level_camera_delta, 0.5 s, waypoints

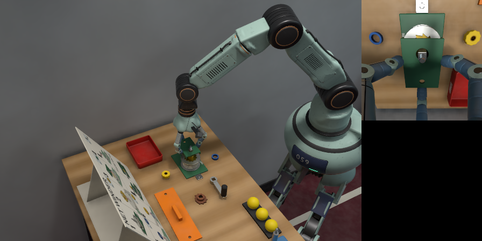R 19 1035 1078, 1 100 0, -100 1 6, 63, tips 0 -39 146, 35 21 146, -32 19 146. Base. Camera 1118, 0 65 76, 100 0 0

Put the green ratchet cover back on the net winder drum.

R500512500500500500486t500506499i493495498m504497499 B500500500
